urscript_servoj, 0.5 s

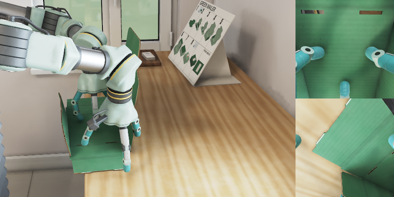R joints 90 41 -109 79 130 -78 -49, 555 -241 825, -5 24 -97, -24 94 24, 142, tips 0 -82 146, 71 41 146, -71 41 147. L joints 72 13 -84 86 -144 111 70, 504 13 802, 0 1 -100, 83 56 0, 75, tips 0 46 147, 39 -22 147, -39 -23 147. Torso joints 329. Base. Camera 495 -1341 1355, 12 93 -34, 99 -13 0
servoj([1.5728, 0.7093, -1.9038, 1.3786, 2.2604, -1.3586, -0.8638]) # right
rq_move(0) # right
set_thumb([0.000, -0.082, 0.146]) # right
set_index([0.071, 0.041, 0.146]) # right
set_middle([-0.071, 0.041, 0.147]) # right
servoj([1.2592, 0.2252, -1.4612, 1.5055, -2.5126, 1.9377, 1.2259]) # left
rq_move(121) # left
set_thumb([0.000, 0.046, 0.147]) # left
set_index([0.039, -0.022, 0.147]) # left
set_middle([-0.039, -0.023, 0.147]) # left
set_torso([0.329])
set_base([0.000, 0.000, 0.0000])

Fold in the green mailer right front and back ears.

servoj([1.5737, 0.7151, -1.9039, 1.3845, 2.2610, -1.3577, -0.8598]) # right
set_index([0.071, 0.042, 0.147]) # right
servoj([1.2495, 0.2266, -1.4633, 1.5013, -2.5169, 1.9282, 1.2260]) # left
set_thumb([0.000, 0.045, 0.147]) # left
set_base([0.000, 0.000, -0.0003])
